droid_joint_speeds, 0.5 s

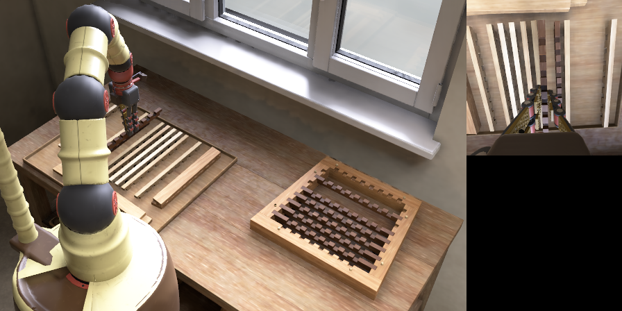R joints -39 36 31 72 0 40 -138, 549 414 95, 1 0 -100, 5 100 0, 13. Torso joints 259. Base. Camera -485 -761 1388, 59 43 -68, 58 -81 0

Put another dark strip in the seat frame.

[0.32, -0.15, 0.06, 0.16, 0.02, -0.07, 0.07, 0.93, 0.000, 0.000, 0.000, 0.000]
